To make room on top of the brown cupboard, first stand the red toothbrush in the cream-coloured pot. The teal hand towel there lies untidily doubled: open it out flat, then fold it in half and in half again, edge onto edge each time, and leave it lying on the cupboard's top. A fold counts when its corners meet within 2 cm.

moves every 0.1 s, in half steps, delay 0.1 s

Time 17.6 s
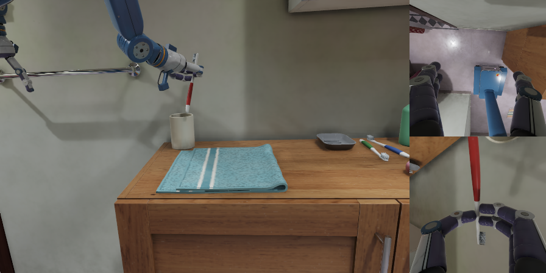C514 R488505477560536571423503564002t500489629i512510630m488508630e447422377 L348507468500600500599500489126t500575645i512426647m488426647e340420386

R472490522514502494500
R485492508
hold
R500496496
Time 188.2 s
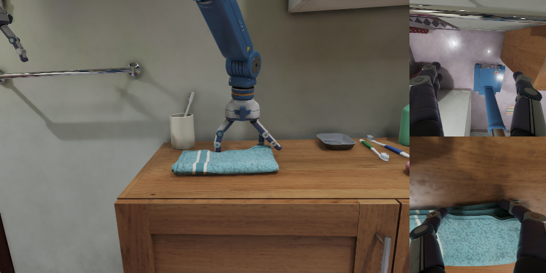C514 R520556445497599513599504491122t500434646i512546647m488602630e488447377 L348486468500600500599500489126t500575645i512426647m488426647e340398386

R492508476
R492508476
hold
hold
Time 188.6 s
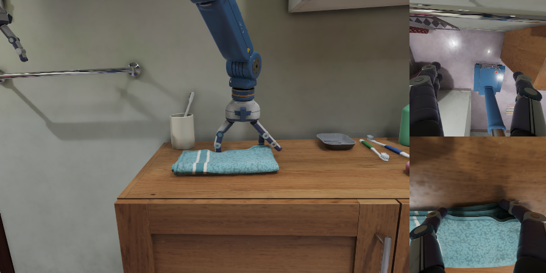C514 R520557445497599513599504491122t500434646i512546647m488602630e488448378 L348485467500600500599500489126t500575645i512426647m488426647e340398386

hold
Rt500491500
hold
Rt500490499
hold
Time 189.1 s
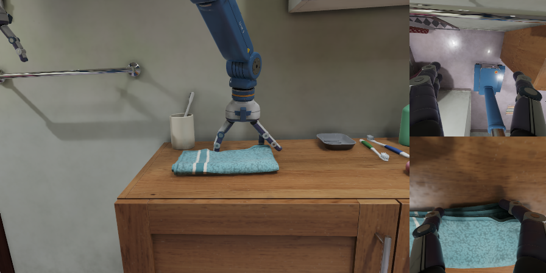C514 R520557445497599514599504491126t500425646i512545647m488602630e488448378 L348486467500600500599500489126t500575645i512426647m488426647e340398386

hold
hold
Rt500499499
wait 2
R493496474
R492484476
R493470479497500501500
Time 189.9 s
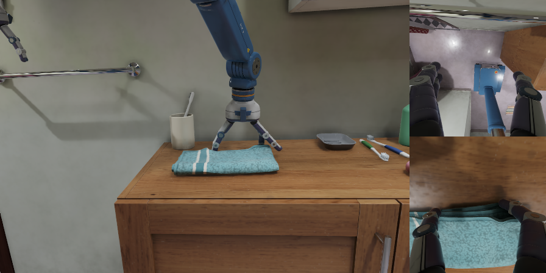C514 R520556445498599514599504491126t500423644i512545647m488602630e488448378 L348486468500600500599500489126t500575645i512426647m488426647e340398386

R494460479
R496456480498502499500
R496462480
R496480480
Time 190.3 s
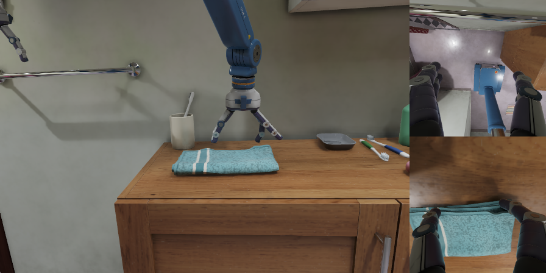C514 R520548446498599514600503491126t500423644i512546647m488602630e490440376 L348486468500600500599500489126t500575645i512426647m488426647e340398386

hold
hold
R499498488
R499494488
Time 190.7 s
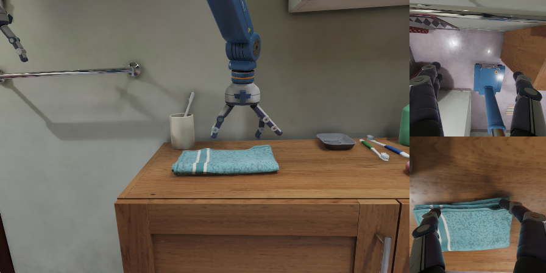C514 R520546445498599514599503490126t500423644i512546647m488602630e490437376 L348486468500600500599500489126t500575645i512426647m488426647e340398386

hold
hold
hold
hold
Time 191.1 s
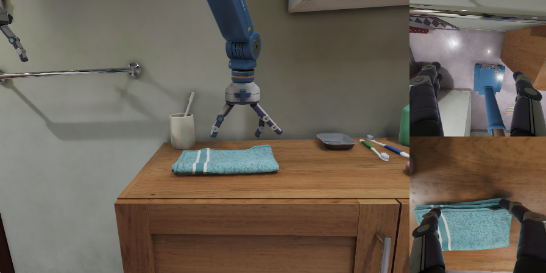C514 R520545445498599514599504490126t500423644i512546647m488602630e490437376 L348486468500600500599500489126t500575645i512426647m488426647e340398386

hold
R496500485
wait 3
Rt500488493i500482500m500495504
Rt500483489i500487502m500487509
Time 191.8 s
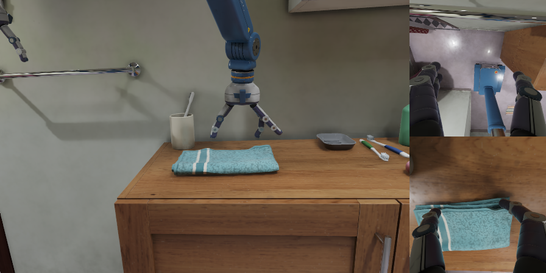C514 R520545445498599514599504490126t500423644i512546647m488602630e490437376 L348486468500600500599500489126t500575645i512426647m488426647e340398386

Rt500484489i500487502m500489508
Ri500488502m500489508
Ri500486500m500478511
Ri500485499m500478510
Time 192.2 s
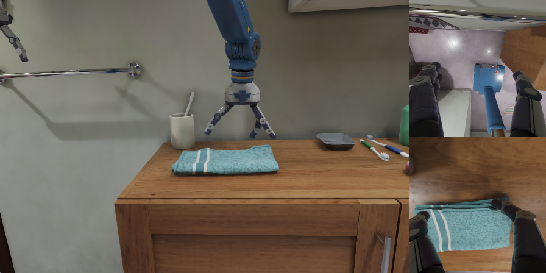C514 R520545445498599514599504490126t500406633i512531649m488586642e490437376 L348486468500600500599500489126t500575645i512426647m488426647e340398386

Ri500484498m500477509
Ri500487498m500476507
Rm500476505
Ri500495499m500476503
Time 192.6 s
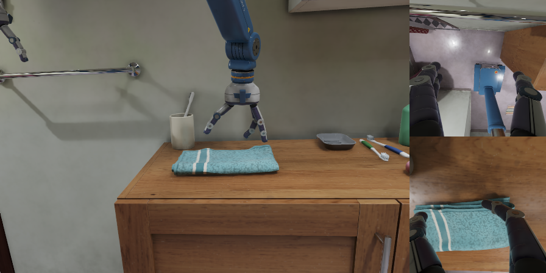C514 R520545445498599514599504490115t500405632i512513648m488561653e490437376 L348486468500600500599500489126t500575645i512426647m488426647e340398386

Rm500477501
Rt500500501m500481500
R498498486498498499500m500484499
R492498485498486499500t500499500m500488498
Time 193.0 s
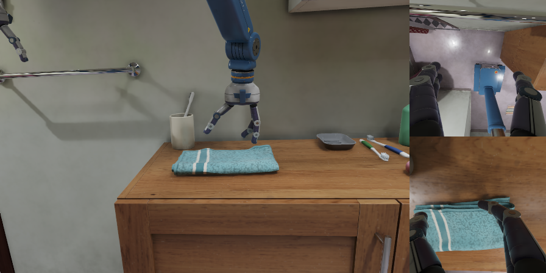C514 R520545445498599514599504490099t500404632i512508647m488533656e490437376 L348486468500600500599500489126t500575645i512426647m488426647e340398386

R484496483496472498500t500496498m500492498
R479494483496464498500t500495496m500494497
R478494485495462497500m500494497
R476496486495464497500t500499499m500494497
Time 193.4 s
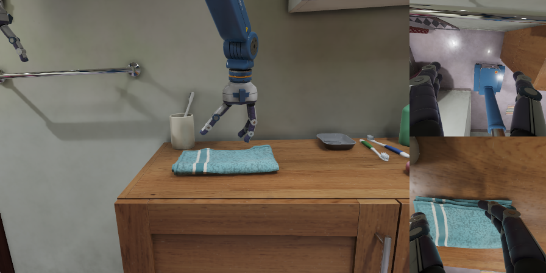C514 R518545445497599512600503508096t500401631i512508647m488520654e489436376 L348486468500600500599500489126t500575645i512426647m488426647e340398386

R474498485495464497500m500493496
R474500485496464500500t500499500m500493496
R473500487496464500500m500494496
R471500486494464499500
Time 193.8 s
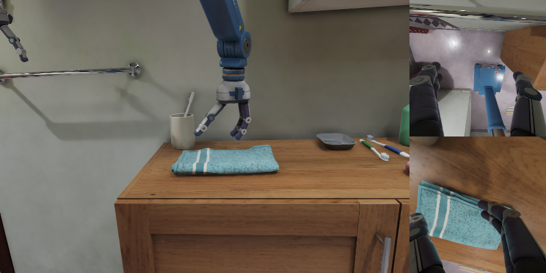C514 R513544445495600509594501534093t500399629i512508647m488512649e487435378 L348486468500600500599500489126t500575645i512426647m488426647e340398386

R469500485495464497500t500501501m500498499
R468502484495462497500
R468502484494462499500
R467504486494464499500t500501501
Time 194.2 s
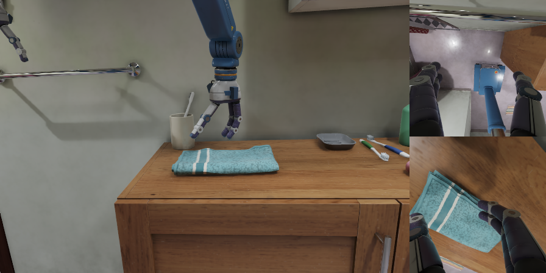C514 R507544446495600505580501560091t500400630i512508647m488508647e483435380 L348486468500600500599500489126t500575645i512426647m488426647e340398386

R465504485494464499500
R462506486494464499500
R462506486494464499500t500501500
R458508486494464499500
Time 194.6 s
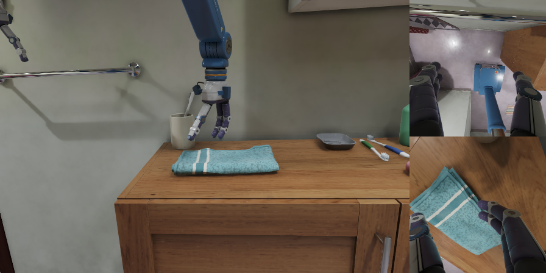C514 R501544447496600501564502577090t500400630i512508647m488508647e480435381 L348486468500600500599500489126t500575645i512426647m488426647e340398386

R458510486494464499500
R456512485494464499500
R456514485493464501500t500499500
R450522485491462500500
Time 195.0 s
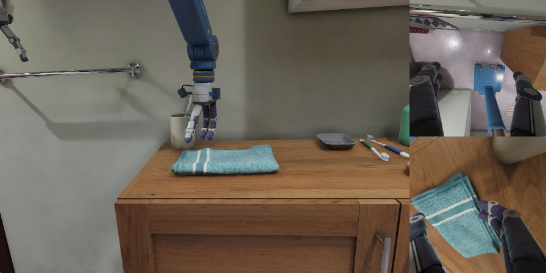C514 R494546448497600498541503591089t500401630i512508647m488508647e474436384 L348486468500600500599500489126t500575645i512426647m488426647e340398386

R448532484491464500500
R459538480491474500500
R471542473493482501500
R481538466
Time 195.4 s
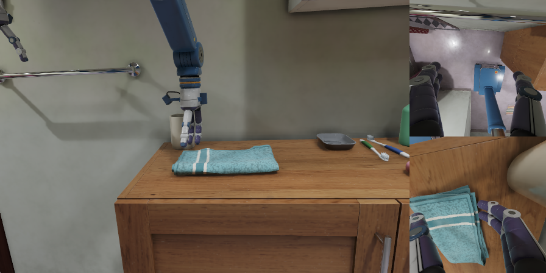C514 R485550451499600494518506598090t500400630i512508647m488508647e468441387 L348486468500600500599500489126t500575645i512426647m488426647e340398386

R489532463495498502500
R491522464
R492514465
hold
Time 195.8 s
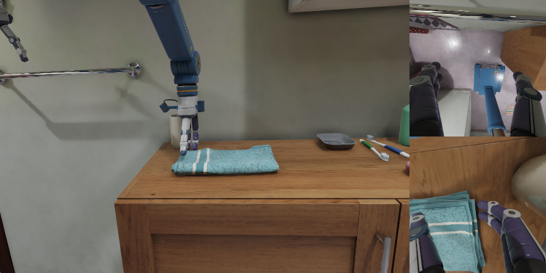C514 R484555451499600494514506599090t500401631i512508647m488508647e467446387 L348485468500600500599500489126t500575645i512426647m488426647e340398386

hold
hold
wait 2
R492510461
hold
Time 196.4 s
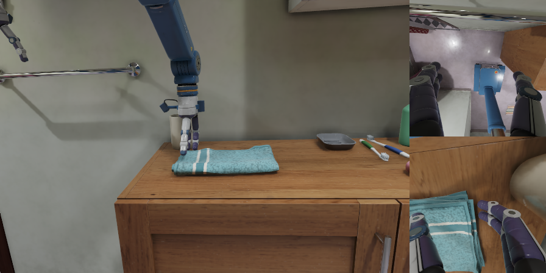C514 R484555451499600495514505599090t500401631i512508647m488508647e467446387 L348486468500600500599500489126t500575645i512426647m488426647e340398386

hold
hold
R492522456490494502500
R491530455490488502500
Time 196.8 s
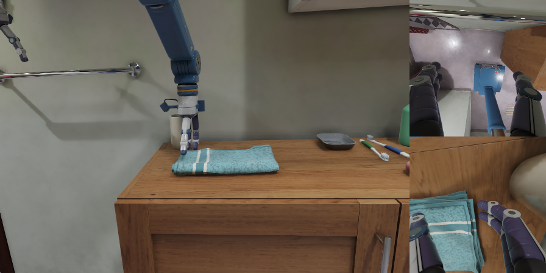C514 R484554452499600495514505599090t500401631i512508647m488508647e467446387 L348486468500600500599500489126t500575645i512426647m488426647e340398386

R490530453492490503500
R491522454
R491516454
R491512455
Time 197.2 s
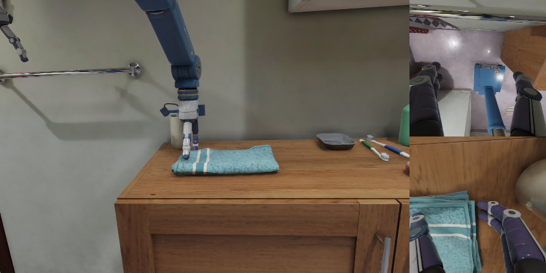C514 R484558451499600494508506600090t500401631i512508647m488508647e467448387 L348486468500600500599500489126t500575645i512426647m488426647e340398386

R491510455495500502500
R491508455
R491506458
R492502461494500499500
